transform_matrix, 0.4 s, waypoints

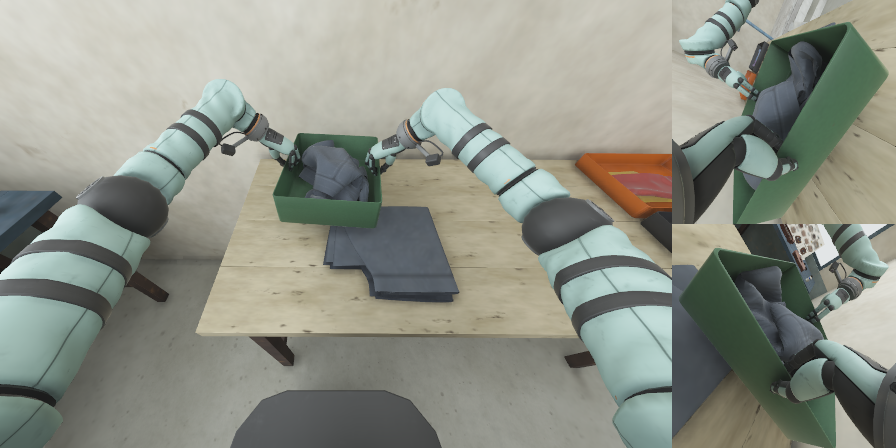R 667 -115 944, 25 -3 -97, 10 100 0, 0, tips 13 35 104, 18 45 105, 3 46 104. L 689 130 945, 26 -2 -96, 10 100 0, 0, tips 13 -34 104, 18 -43 106, 3 -44 106. Base. Head 0 40. Camera 170 0 1321, 64 0 -77, 0 -100 0
right matrix: -0.964 0.096 0.249 0.667 0.092 0.995 -0.027 -0.115 -0.251 -0.003 -0.968 0.944; gripper: 0.000; thumb: 0.013 0.035 0.104; index: 0.018 0.045 0.105; middle: 0.003 0.046 0.104
left matrix: -0.960 0.097 0.262 0.689 0.094 0.995 -0.022 0.130 -0.263 0.004 -0.965 0.945; gripper: 0.000; thumb: 0.013 -0.034 0.104; index: 0.018 -0.043 0.106; middle: 0.003 -0.044 0.106
base: 0.000 0.000 0.000
head: 0.000 0.699

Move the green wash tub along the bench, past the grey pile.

right matrix: -0.964 0.096 0.250 0.666 0.091 0.995 -0.028 -0.115 -0.251 -0.004 -0.968 0.946; thumb: 0.015 0.058 0.093; index: 0.016 0.025 0.094; middle: 0.004 0.040 0.101
left matrix: -0.960 0.097 0.263 0.689 0.095 0.995 -0.021 0.131 -0.264 0.005 -0.965 0.946; thumb: 0.016 -0.060 0.090; index: 0.015 -0.023 0.095; middle: 0.004 -0.035 0.101
base: 0.001 0.009 0.000
